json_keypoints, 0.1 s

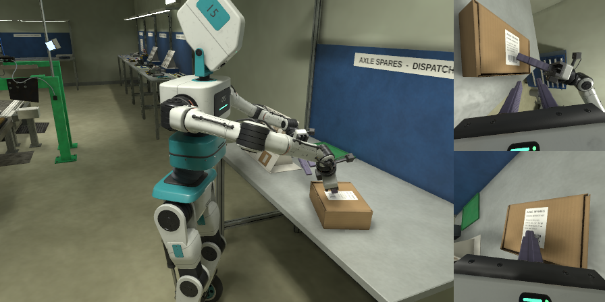R 604 20 104, 22 61 -76, 22 -79 -57, 0. L 502 53 171, 45 -76 -47, 23 -41 88, 40. Base. Camera 547 -1257 700, -28 90 -34, 96 29 0
{"right": {"points": [577.4, -53.3, 194.5, 601.8, 28.2, 109.3, 606.2, 12.4, 97.8]}, "left": {"points": [448.2, 143.9, 226.9, 509.4, 40.6, 197.1, 495.4, 65.0, 144.1]}, "base": [0.0, 0.0, 0.000]}

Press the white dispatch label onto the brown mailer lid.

{"right": {"points": [567.8, -56.9, 182.1, 591.6, 24.7, 96.8, 596.1, 8.9, 85.3]}, "left": {"points": [448.7, 143.7, 226.2, 509.8, 40.3, 196.6, 495.7, 64.6, 143.5]}, "base": [-0.2, 0.0, 0.000]}
